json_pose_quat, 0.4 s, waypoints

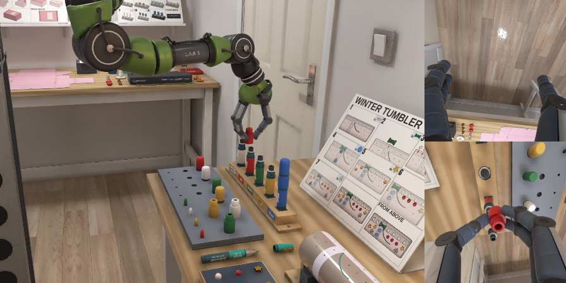R 535 -150 143, -9 1 -100, -99 7 9, 16, tips 0 -16 144, 12 17 146, -12 17 146. L 253 741 238, 0 0 -100, -100 0 0, 126, tips 0 75 145, 12 -74 147, -12 -74 147. Base. Camera 22 -1178 519, 34 88 -33, 93 -36 2
{"right": {"position": [0.535, -0.150, 0.143], "rotation": [0.029, 0.681, -0.731, -0.032], "gripper": 0.016, "thumb": [0.000, -0.016, 0.144], "index": [0.012, 0.017, 0.146], "middle": [-0.012, 0.017, 0.146]}, "left": {"position": [0.253, 0.741, 0.238], "rotation": [0.001, 0.707, -0.707, 0.000], "gripper": 0.126, "thumb": [0.000, 0.075, 0.145], "index": [0.012, -0.074, 0.147], "middle": [-0.012, -0.074, 0.147]}, "base": [0.000, 0.000, 0.000]}

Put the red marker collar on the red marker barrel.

{"right": {"position": [0.547, -0.142, 0.131], "rotation": [0.027, 0.681, -0.731, -0.032], "gripper": 0.001, "thumb": [0.000, -0.005, 0.140], "index": [0.012, 0.007, 0.142], "middle": [-0.012, 0.008, 0.144]}}
